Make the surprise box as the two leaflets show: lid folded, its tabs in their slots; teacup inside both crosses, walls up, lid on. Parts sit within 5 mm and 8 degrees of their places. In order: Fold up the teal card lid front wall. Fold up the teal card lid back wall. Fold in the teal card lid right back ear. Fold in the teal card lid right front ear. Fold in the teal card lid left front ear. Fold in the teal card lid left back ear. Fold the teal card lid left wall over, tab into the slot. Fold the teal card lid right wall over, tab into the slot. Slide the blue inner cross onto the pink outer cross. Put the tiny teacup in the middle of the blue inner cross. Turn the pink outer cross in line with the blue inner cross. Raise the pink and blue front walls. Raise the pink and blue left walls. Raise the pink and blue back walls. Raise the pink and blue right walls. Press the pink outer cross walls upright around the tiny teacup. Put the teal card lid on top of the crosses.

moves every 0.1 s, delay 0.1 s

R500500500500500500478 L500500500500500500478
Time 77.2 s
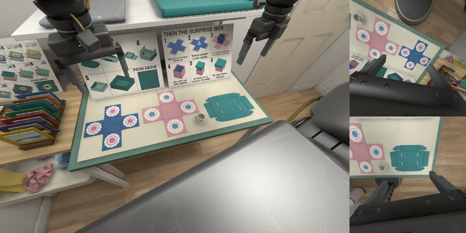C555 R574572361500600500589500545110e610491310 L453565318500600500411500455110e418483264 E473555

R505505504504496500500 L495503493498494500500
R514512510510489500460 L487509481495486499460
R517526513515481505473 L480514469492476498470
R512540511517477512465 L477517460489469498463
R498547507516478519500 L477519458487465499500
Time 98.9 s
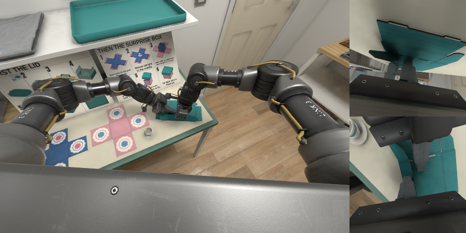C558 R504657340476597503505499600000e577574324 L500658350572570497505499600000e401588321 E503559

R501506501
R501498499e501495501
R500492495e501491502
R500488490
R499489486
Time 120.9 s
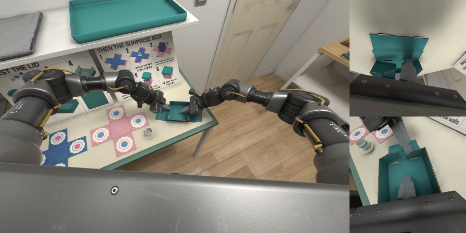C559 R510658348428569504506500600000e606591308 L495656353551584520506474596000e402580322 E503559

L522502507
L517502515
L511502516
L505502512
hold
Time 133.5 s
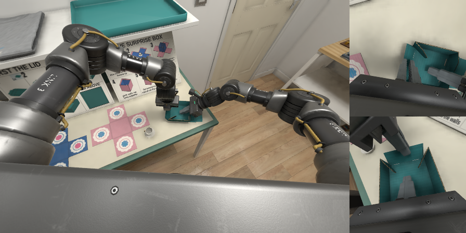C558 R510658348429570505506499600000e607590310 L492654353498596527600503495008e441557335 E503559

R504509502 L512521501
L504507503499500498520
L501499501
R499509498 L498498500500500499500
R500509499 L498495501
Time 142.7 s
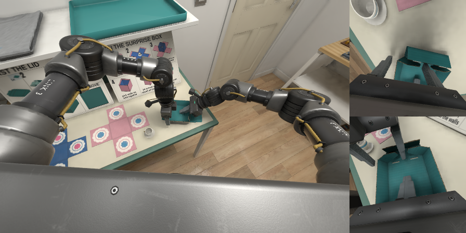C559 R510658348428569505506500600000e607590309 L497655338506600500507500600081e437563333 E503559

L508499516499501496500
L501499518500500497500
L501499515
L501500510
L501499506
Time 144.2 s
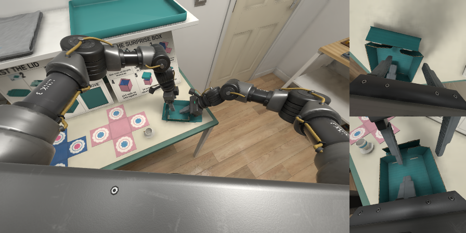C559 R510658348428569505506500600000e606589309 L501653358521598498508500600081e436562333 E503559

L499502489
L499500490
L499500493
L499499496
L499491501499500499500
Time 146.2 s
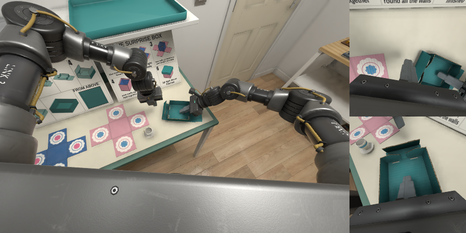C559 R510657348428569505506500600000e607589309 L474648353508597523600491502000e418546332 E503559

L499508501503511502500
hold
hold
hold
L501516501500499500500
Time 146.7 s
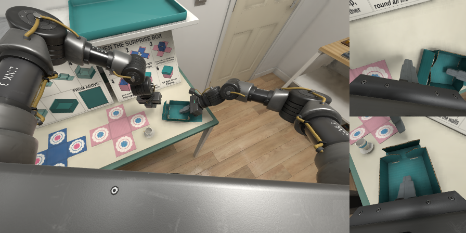C559 R510657348428569505506500600000e607589309 L473650353509596525599493492000e418547332 E503559

L503529500
L512527499500499503500
L520512500501499505500e535505506
L521503500501500504500
L515500499500500501500
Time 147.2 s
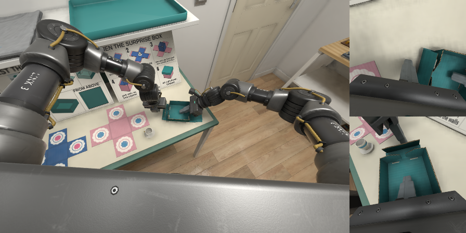C559 R510659348428569504506500600000e606590308 L480660353504596526600498493000e428554333 E503559

L508500499499500493500
L504499500499500485500
L503497501498500478500
L504495501498500474500
L506494501498500473500
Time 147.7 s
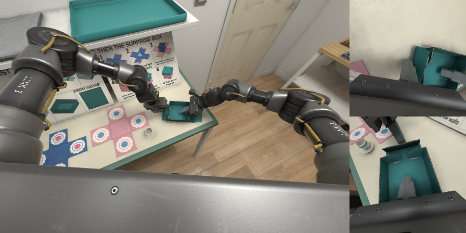C559 R510658348428569504506500600000e607590308 L483659352525594524597476493000e418557332 E503559

L507494500498500474514
L510494500498500478507
L511494500499500483511
L512497500499500486500
L509500500499500489500e490512493
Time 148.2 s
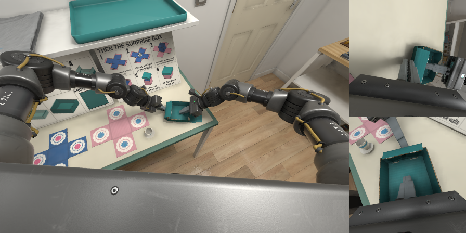C559 R510658348428569504506500600000e606590308 L488656352559578521580440495011e395569322 E503559

L504502501500500493500e495508496
hold
hold
hold
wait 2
L502495501
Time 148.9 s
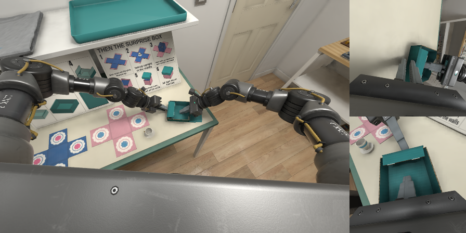C559 R510658348428569505506500600000e606590309 L488655352564574522576435495011e393570321 E503559

L504489500500500500505
L508486500
L510489500500500501506
L511495500500500502500
L510501500500500505500
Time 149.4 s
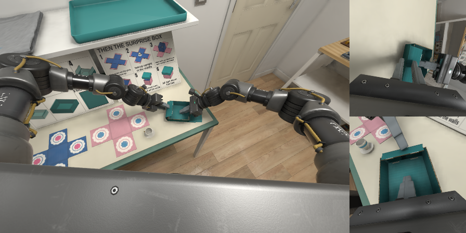C559 R510658348428569505506500600000e607590309 L491651352564574522576436495022e394568322 E503559

L508506500500500511500
L506507501501500516500
L504507501501500519500
L502507501501500519500
L500506501501500513500
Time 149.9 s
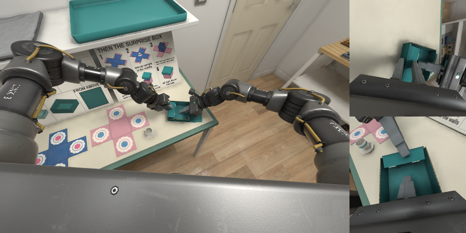C559 R510658348428569505506500600000e606590309 L495652351548585523588452494022e407562329 E503559

Le515494504
hold
hold
hold
hold
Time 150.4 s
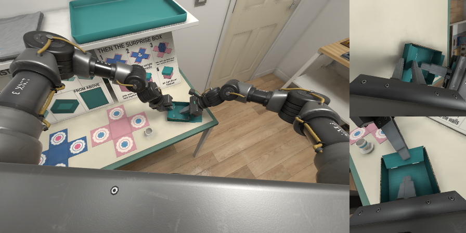C559 R510659348428569505506500600000e606590309 L495654351538589524592462493022e415559331 E503559

L501502502500500504500
L501503502500500509500
L501503502500500511500
L501504501501500512500
L501506501501500515500
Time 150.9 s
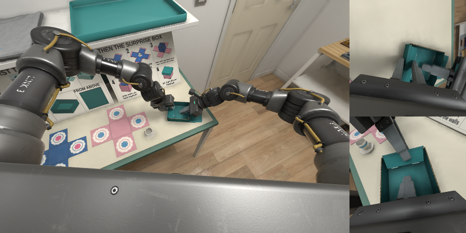C559 R510659348428569504506500600000e606590309 L494654352528593524596473493022e425556333 E503559

L501508501501500517500
L501507501501500516500
L501506500501500514494
L500504501501500509500
L498503501500500503489
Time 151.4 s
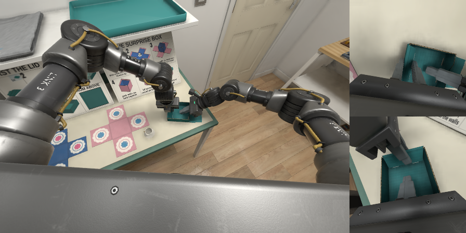C559 R510659348428569504506500600000e606590309 L495657352505597526600497493022e442554334 E503559

L499501501
L498500500500500500492
L498500500500500501492
L497499500500500501493
L497499501500500501493
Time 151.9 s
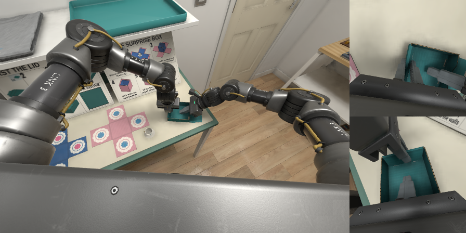C559 R510658348428569504506500600000e606590308 L494657351503597526600499493013e443554333 E503559

L498499501500501501494
L499499501500501501495
hold
L501502500
L501505500
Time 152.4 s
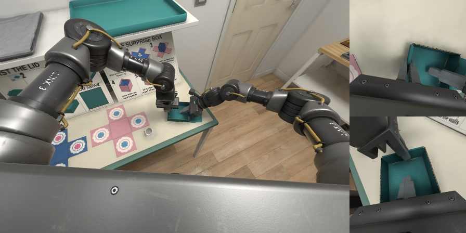C559 R510658348428569504506500600000e606590308 L493657352502597526600500493006e443554333 E503559

L501508501
L502510501500500500507e504504500
L502510501
L501509501499500500518
hold
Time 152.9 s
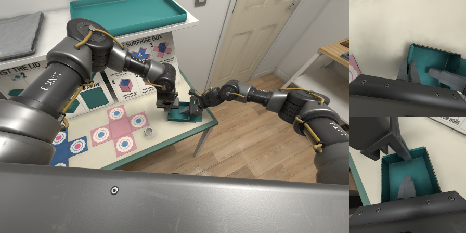C559 R510658348428570505506499600000e606590309 L494657352501596527600501493006e444553334 E503559

hold
hold
L501506502499500499500
hold
L500499500
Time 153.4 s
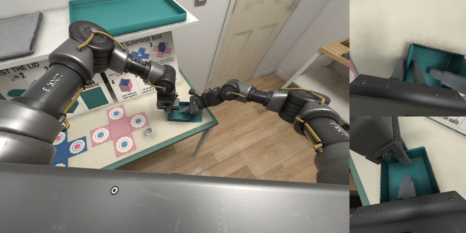C559 R510658348428569504506500600000e606590308 L494659352502597526600500493025e444555333 E503559

L499494500
L499487501
L500478501
L500473501
L494481501
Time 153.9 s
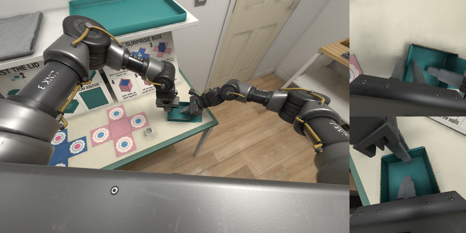C559 R510658348428569504506500600000e606590308 L494652351502597526600500493025e442549333 E503559

L489495502
L490508502
L496514502
L500512501
L500505501
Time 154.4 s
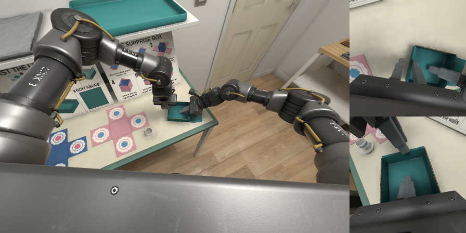C559 R510658348428570505506500600000e606590309 L491651352502597526600500493024e439549334 E503559

L500496501
L500487501
L500486502
L500493501
hold
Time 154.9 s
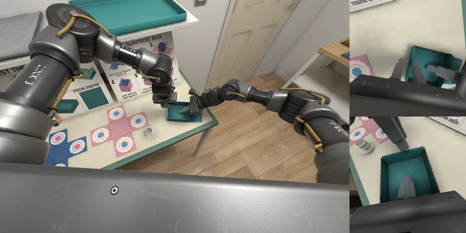C559 R510658348428569504506500600000e606590308 L491647352502597526600500493025e439546333 E503559

hold
hold
R502502499
R502495498500499497500 L501501500499498499494
R504485499505490492500 L506500498494490494500e496500500
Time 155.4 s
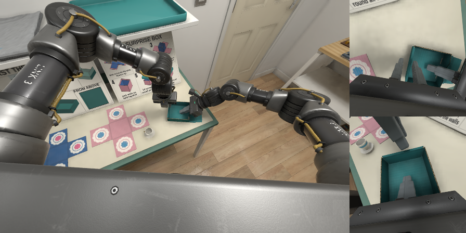C559 R510658347429570504506500600000e607589309 L491647352502597526600500493025e439546333 E503559

R507478498511480487500 L511498496488480489488e489503500
R514476498514475484500 L513498495484475486500e486512500
R519480497514473483500 L514501494483474486496
R525483499514473483500 L514503495483474486500
R529487499514473483500 L515505496483473486494
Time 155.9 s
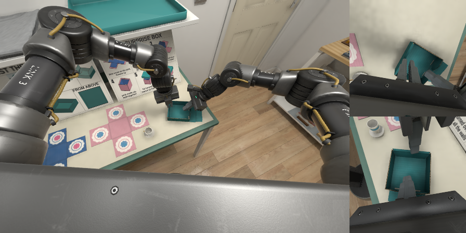C559 R517647346447585497468483593000e603568317 L497645349516599506593483532007e432550333 E503559

R532491498514474483500 L514508496484473486500
R531494497514474483500 L512510497484474486500
R532499498514473483500 L510510497484474485500
R532503500514473483500e494476504 L508510498484474485500
R531509501514473483500 L507511498484473485500
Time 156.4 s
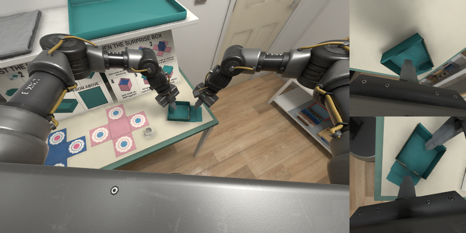C559 R533644346475597502425479562000e601554319 L503650348541591491562479575000e420566331 E503559

R527513501514474484500 L506511500484474486500
R523520501514474484500 L505511500484474486500
R517522503514475484500 L505510501484475486500
R510521503512479486500 L503508501487479488500e481527484
R505516502509485490500 L501507501490484491500
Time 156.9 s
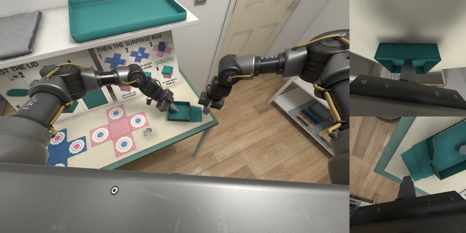C559 R544653347498598520402494518000e596554321 L506655348565575492518495598000e408583323 E503559

R502508501505492495500 L501508500495491495500
L501513499
L501509500
hold
hold
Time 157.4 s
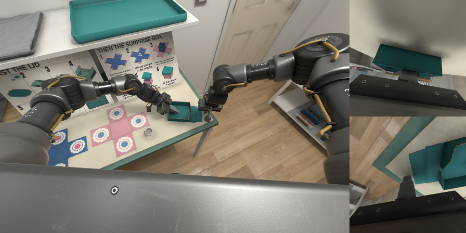C559 R545656348502597526400500507000e595556322 L506658349571570495507500600000e407588322 E503559

hold
R500501501
R500504501
R499510502
R497511503500499500500
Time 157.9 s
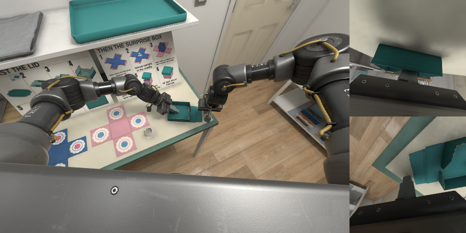C559 R545657347502597526400500508000e594557322 L506658349572569495507500600000e407588321 E503559

R495508502
R494503501
R493502501
R493502501
hold
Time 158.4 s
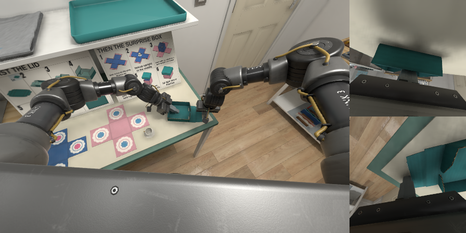C559 R543660348502596526400500507000e592559323 L506658349572569495507500600000e407588321 E503559

R495500501
R495496502 L498509499
R494492502
R493489501
R492490501
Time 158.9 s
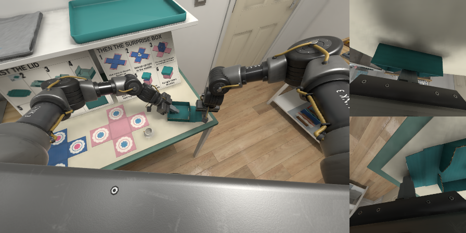C559 R542658348503597526400501507000e591557323 L506658349572569495507500600000e406588321 E503559

R490492501
R496495501
R508499500
R514507500
R509516501
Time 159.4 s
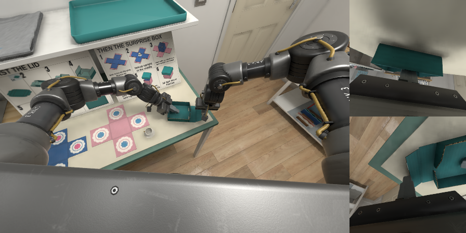C559 R544655348502597526400500507000e594556322 L507658349572569495507500600000e407588321 E503559

R499517502
R491511502
R490502501e490499503
R493496501
R492490501
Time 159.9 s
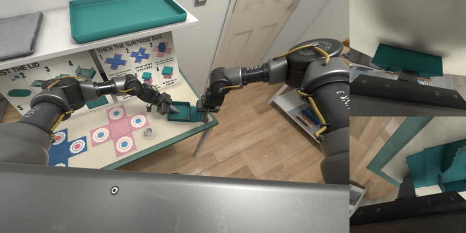C559 R543660348502596526400500507000e592559322 L506658349572569495507500600000e407588321 E503559

R487483502
R483481502
R482481502
R484485502
R486488502
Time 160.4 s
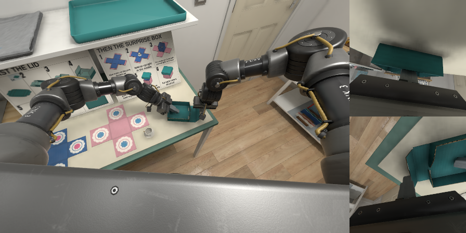C559 R537651348502597526400500507000e587552324 L507658349572569495507500600000e407588321 E503559

R485490502
R484490502
R484493502
R486500502
R487504502
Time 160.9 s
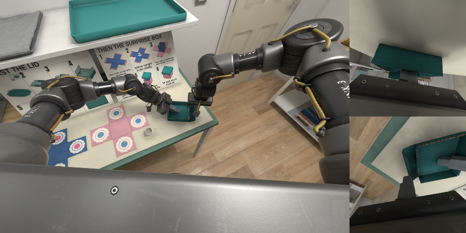C559 R530646349502597526400500507000e582550325 L506658349572569495507500600000e407588321 E503559

R486504503
R486503503
R487503503
R500503502500500501500
R523502500500500503500e528497497
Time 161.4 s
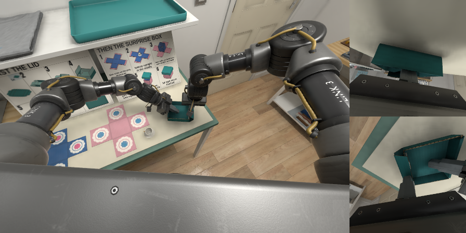C559 R523648349502597526400500507000e576551326 L507658349572569495507500600000e407588321 E503559

R542505499500500504500
R549510499500500505500
R540520499500500504500
R522529499
R500528500500500499500
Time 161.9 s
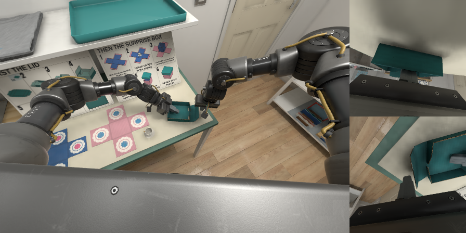C559 R541653349495596526400493507000e596556321 L506658349572569495507500600000e406588321 E503559

R485518501500500496500
R479507503500500495500
R481503502
R488501501500500503500
R493500501500500512500
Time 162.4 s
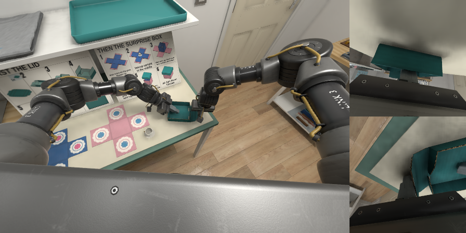C559 R535660349500597526400498507000e588560323 L507658349572569495507500600000e407588321 E503559

R496498501501500519500
R496496501501500524500e555512480
R495494501502500526500e556516475
R494494501502500527500e551520472
R492494502502500524514
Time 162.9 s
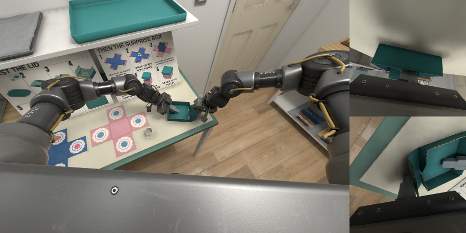C559 R532657349466590528407463506000e611567314 L506658349572569495507500600000e406588321 E503559

R490495502501500520507
R488496502501500516511
R490499501501500513500
R493501501501500509500
hold
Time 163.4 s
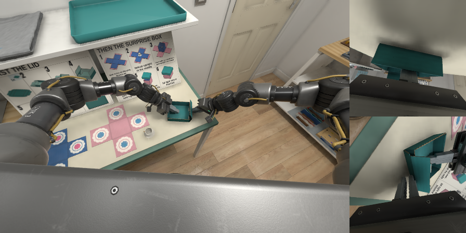C559 R528656349442575530422438505011e620575306 L506658349572569495507500600000e407588321 E503559

hold
R499501501
hold
hold
hold
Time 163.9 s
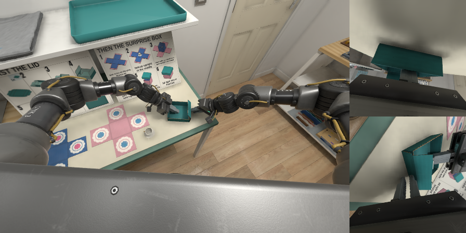C559 R527656349440574530423436505011e620575306 L506658349572569495507500600000e407588321 E503559

R498495501
R496489501500500500505
R492486502
R490489502500500500511
R488495502499499499500
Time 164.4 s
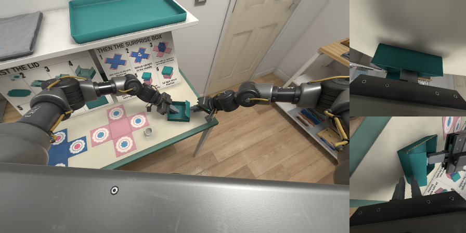C559 R525651349440574530423436505021e619573307 L506658349572569495507500600000e406588321 E503559

R489501502499500496500
R491506501499500490500
R494508501499500483500
R496509501498500480500
R498508502498500481500
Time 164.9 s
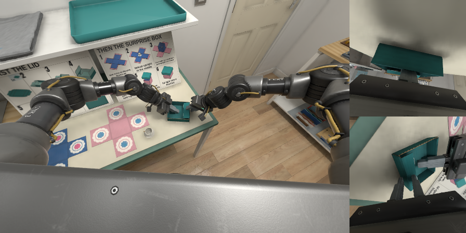C559 R521652349453583529414449505022e611569313 L506658349572569495507500600000e406588321 E503559

R500506502499500487500
hold
hold
hold
hold
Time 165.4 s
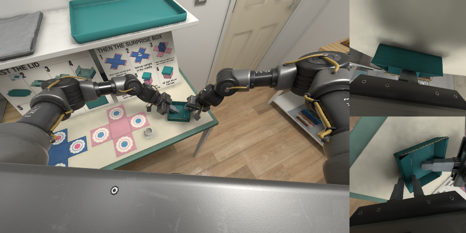C559 R521654350465589528408462506022e600565319 L506658349572569495507500600000e406588321 E503559

R500501501500500499500
R500502501500500495500e486492506
R499503501499500491500
R498504502499500489500
R499504502499500488500
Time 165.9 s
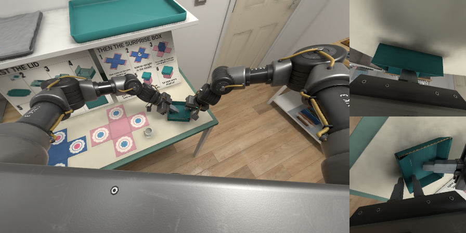C559 R521654350474593528404472506022e593561322 L506658349572569495507500600000e407588321 E503559

R499506501499500485500
R500508501499500483500
R499507501499500484500
R499506501499500486494
R501504501499500491500
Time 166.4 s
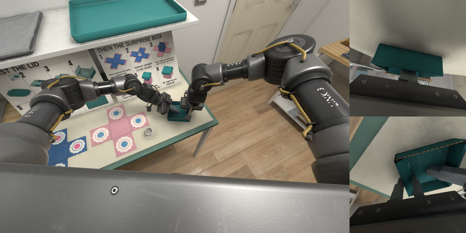C559 R521657350499597526400497506021e574558326 L507658349572569495507500600000e407588321 E503559

R502502501499500497490
R501501501500500500500
R501500501500500501493
R501499501500500500493
R500498501
